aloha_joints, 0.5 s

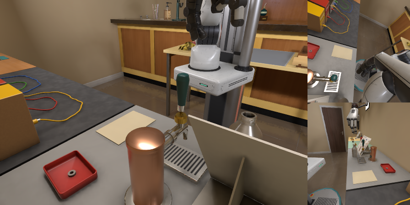R joints -43 26 60 -65 141 90, 505 363 376, 7 30 -95, -21 -93 -31, 100, tips 21 5 177, 33 127 178, 9 127 178, -14 57 93, -31 56 84. Torso joints 530. Base. Camera 887 642 415, -54 -71 -45, -79 61 -2
[-0.759, 0.456, 1.049, -1.139, 2.454, 1.567, 0.74, 0.021, 0.005, 0.177, 0.033, 0.127, 0.178, 0.009, 0.127, 0.178, -0.014, 0.057, 0.093, -0.031, 0.056, 0.084, 0.530, 0.000, 0.000, 0.000]

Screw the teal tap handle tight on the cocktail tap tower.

[-0.762, 0.457, 1.051, -1.143, 2.459, 1.560, 0.73, 0.021, 0.006, 0.177, 0.033, 0.127, 0.178, 0.009, 0.127, 0.178, -0.014, 0.057, 0.094, -0.030, 0.056, 0.084, 0.530, 0.000, 0.000, 0.000]
